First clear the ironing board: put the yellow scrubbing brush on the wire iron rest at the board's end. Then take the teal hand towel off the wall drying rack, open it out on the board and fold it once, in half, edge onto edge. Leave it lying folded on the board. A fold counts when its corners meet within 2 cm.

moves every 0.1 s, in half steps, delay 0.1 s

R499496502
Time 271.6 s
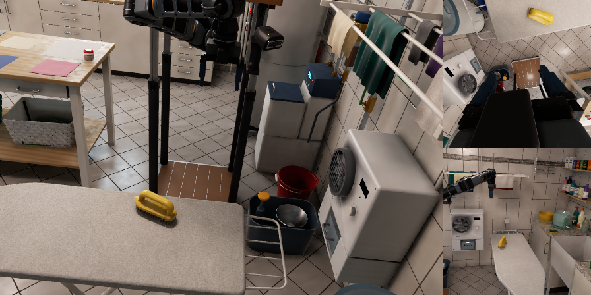C534 R509614496500600500400500503094e442576550

R501500503
R501510503e501514498
R501524504e500528500
R499538504e500540500
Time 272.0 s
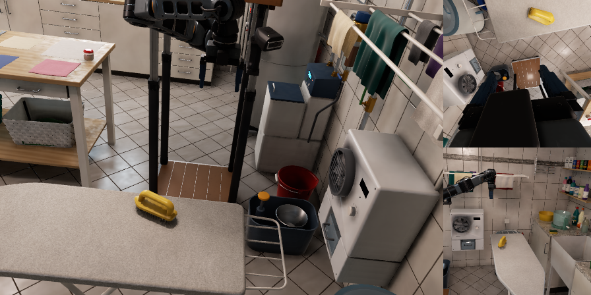C534 R509616496500600500400500503094e442577550

R499546502e498546499
R501546503e499548497
R501538503e501544498
R499536502e500540500
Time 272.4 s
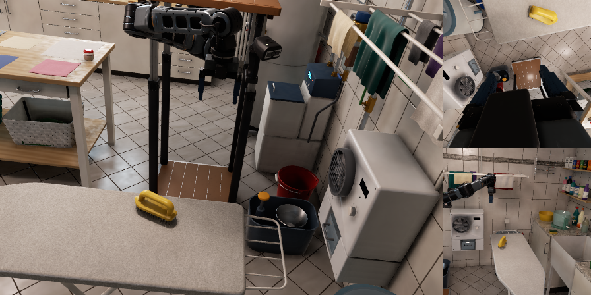C534 R509626496500600500400500503094e441586550

R499536502e500540500
R501536503e500542500
R501536503e503542499
R499538502e500542500
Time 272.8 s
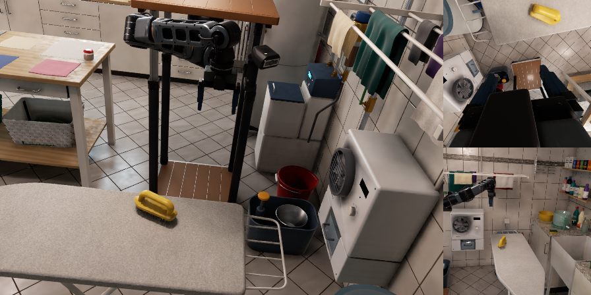C534 R509635496500600500400500503094e441595550

R499538502e500542500
R499540502e500544500
R501538503e500544500
R501534504e502540501
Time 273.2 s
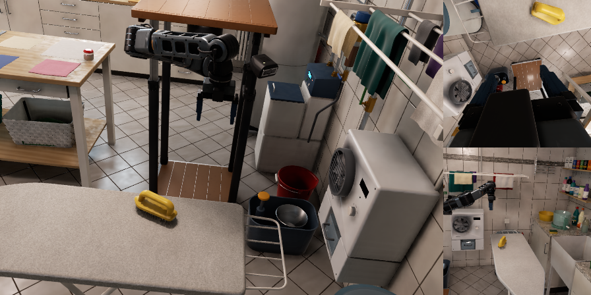C534 R509644496500600500400500503094e441604550

R501522504e504532501
R499510502
hold
hold
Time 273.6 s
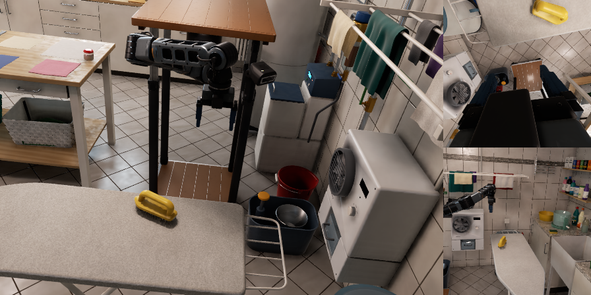C534 R509649496500600500400500503094e442611550

hold
hold
R489506496496492499466
R476518490495484496500
R463530483493476496500
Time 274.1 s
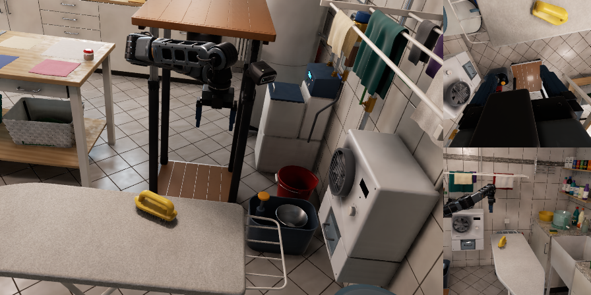C534 R508649496500600499400500501094e441612551

R456538479491470495500
R453540478489466494500
R451540477489466494500
R452540480489468494500e460542518
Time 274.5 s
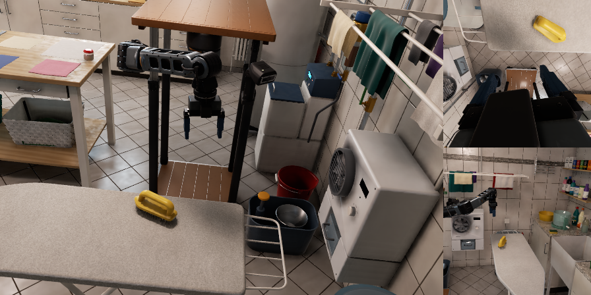C534 R499657491505600494402504479090e432621553

R455540478489468494500
R453540478489468494500
R453540478489468494500
R454540480489468494500
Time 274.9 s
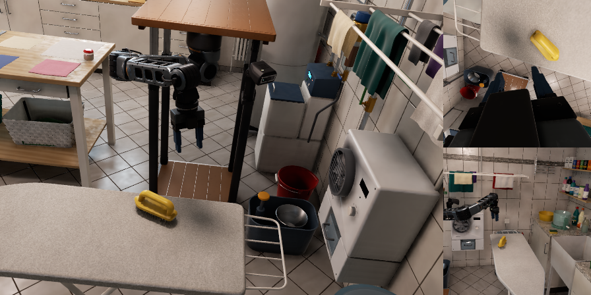C534 R489667486512599488411506456060e424631556

R454540480489466494500
R455538478490466492500
R455538478490468492500e479542518
R454540480489468494500
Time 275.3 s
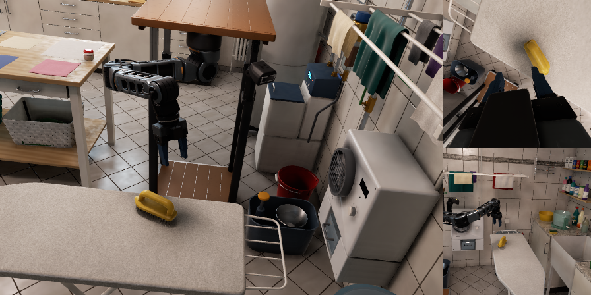C534 R479676481520597485425506434060e418642560

R454538480489468494500
R456538481489468494500
R456538481489468494500
R465530486491474495500
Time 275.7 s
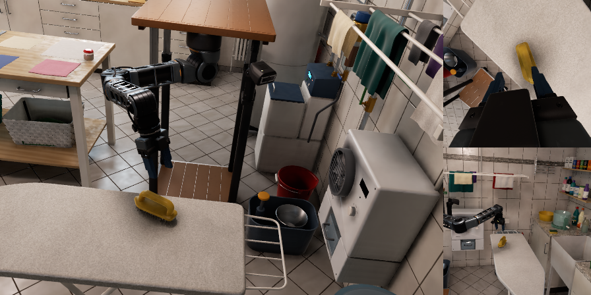C534 R469685476529594483443503418060e415652564

R476520490494482498500
R487508496
R496500499498498499500
R501496503
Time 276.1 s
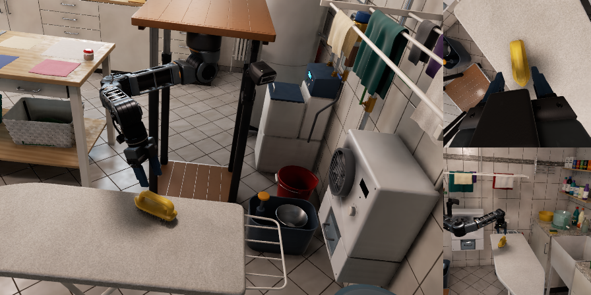C534 R463690473534593484456501410060e414657564

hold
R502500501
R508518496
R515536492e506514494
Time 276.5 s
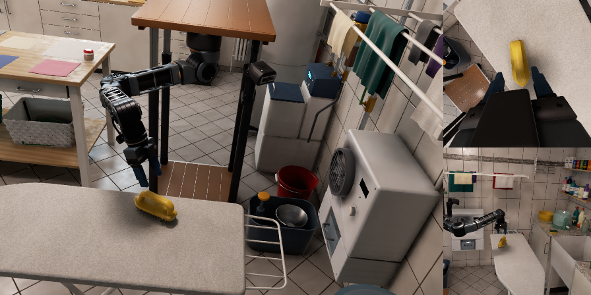C534 R463690473534593483455500410060e414658564

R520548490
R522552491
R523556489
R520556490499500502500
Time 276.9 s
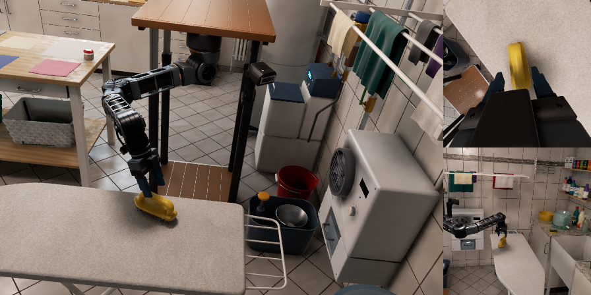C534 R467700471534593483456500410060e416662563

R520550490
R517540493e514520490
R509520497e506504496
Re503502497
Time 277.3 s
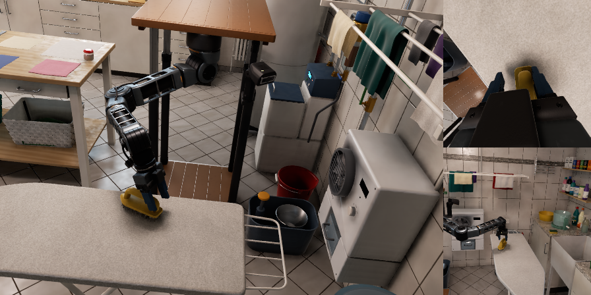C534 R471711468533593483455500410060e419668561

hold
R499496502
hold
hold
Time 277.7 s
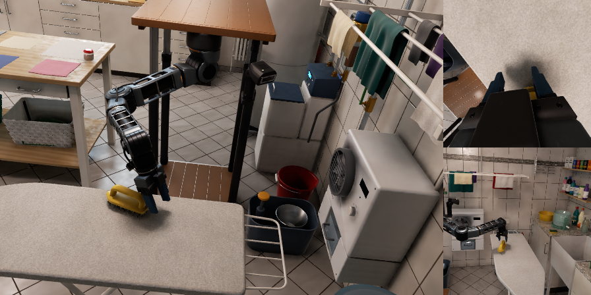C534 R471713468534593483456500410060e420668560

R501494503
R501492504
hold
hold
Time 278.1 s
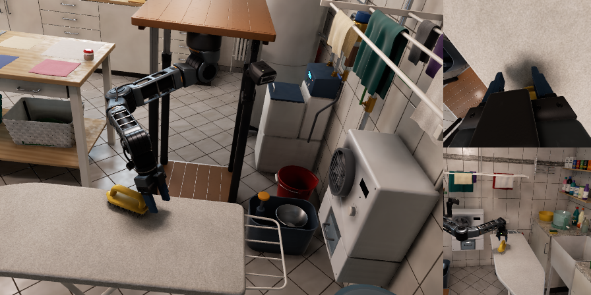C534 R471712468534593483455500410060e419668561

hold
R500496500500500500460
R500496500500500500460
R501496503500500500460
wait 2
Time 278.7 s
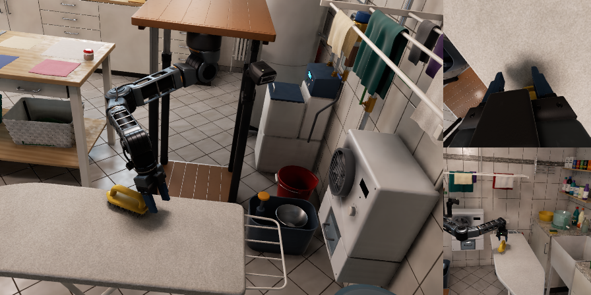C534 R471712468534593483455500410060e419668560

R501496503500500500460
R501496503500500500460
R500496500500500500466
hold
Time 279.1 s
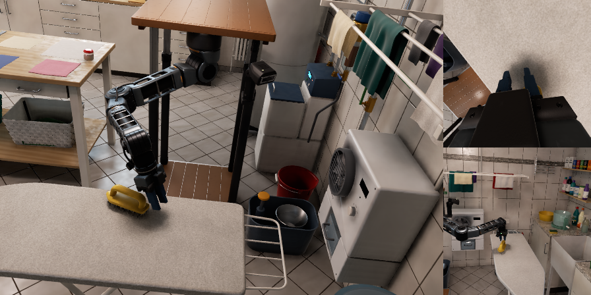C534 R471712468534593483455500410025e419668561

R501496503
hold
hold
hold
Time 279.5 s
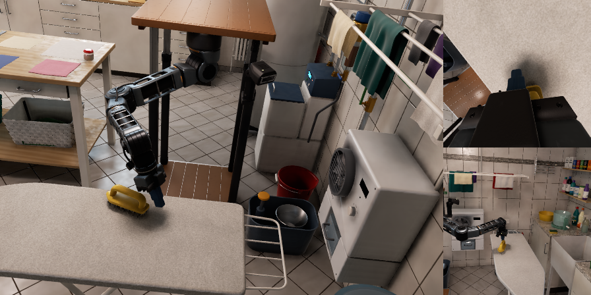C534 R471712468534593484455500410000e419668560

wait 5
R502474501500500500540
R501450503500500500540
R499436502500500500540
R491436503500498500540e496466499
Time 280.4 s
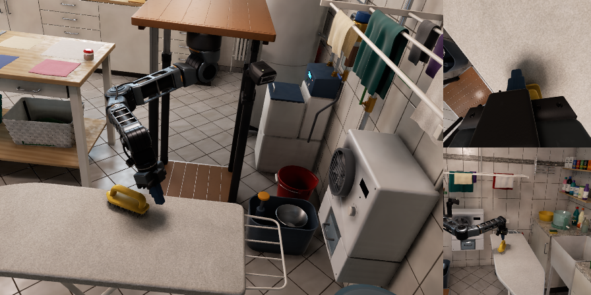C534 R471707468534593484455500410000e419666560

R472450508500496500540e489468507
R450468511500494500540
R439486513500494500540
R437496513500492500536
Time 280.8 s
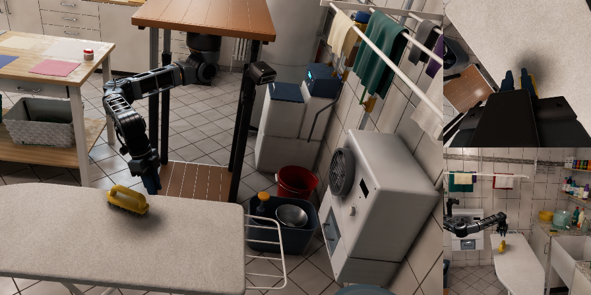C534 R465698469534593485458500409024e417660561

R434504514500492500500
R439508513500492500500e485502518
R454520512
R470532509500496500500
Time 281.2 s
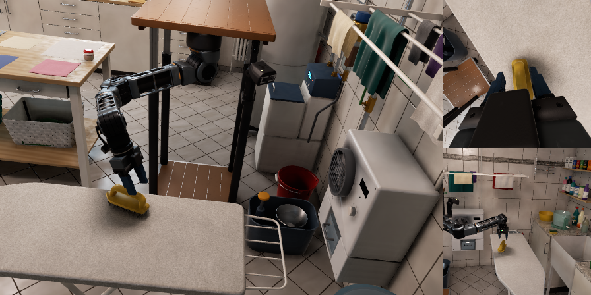C534 R451698472535593486463500407059e414661566

R486540504
R495542503
R499540502
R501534503
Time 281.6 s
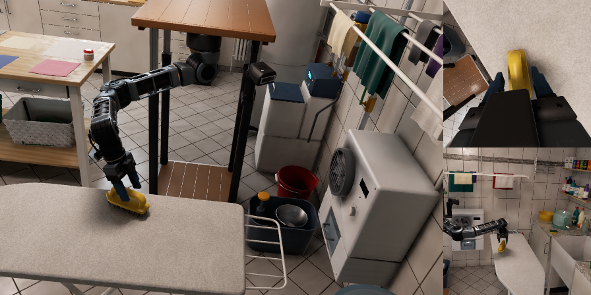C534 R447707472536593487465501406060e413666567

R501518503
hold
hold
hold
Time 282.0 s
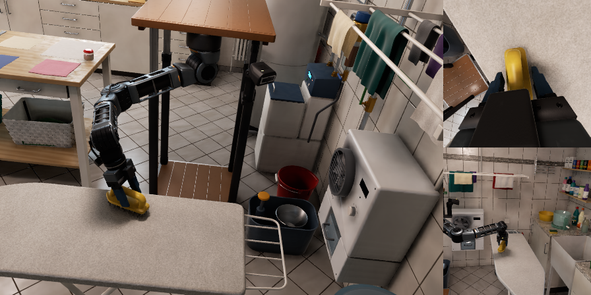C534 R447712473535593487465500406060e413669568

R501496503500500500460
R501498503500500500460
R501498503500500500460e500494500
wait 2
R502496501500500500460
